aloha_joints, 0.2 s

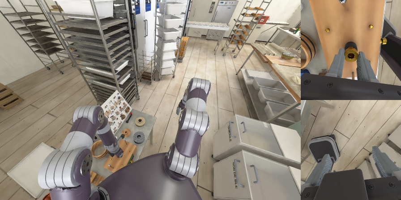R joints 43 44 20 79 0 37 -43, 398 -504 256, 0 0 -100, 0 -100 0, 94. L joints -19 39 39 109 0 -7 139, 312 100 149, 0 0 -100, -87 -49 0, 30. Torso joints 902. Base. Camera 16 -33 978, 63 -26 -73, -39 -92 0
[-0.336, 0.688, 0.680, 1.896, -0.005, -0.127, 2.424, 0.32, 0.750, 0.775, 0.348, 1.371, 0.000, 0.649, -0.750, 1.00, 0.902, 0.000, 0.000, 0.000]

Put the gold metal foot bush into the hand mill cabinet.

[-0.339, 0.707, 0.684, 1.879, -0.002, -0.133, 2.424, 0.00, 0.751, 0.776, 0.347, 1.369, 0.000, 0.650, -0.751, 1.00, 0.902, 0.000, 0.000, 0.000]
